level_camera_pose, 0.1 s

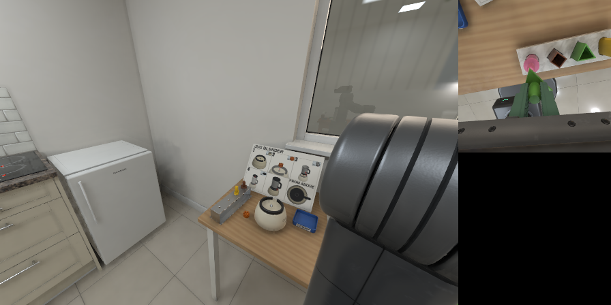R 453 368 279, -1 100 1, 76 2 -66, 17. Base. Camera 595, 0 37 93, 100 0 0
R613592320499600501576502434017 B500500500

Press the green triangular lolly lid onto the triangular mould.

R625592312499600501574501433000
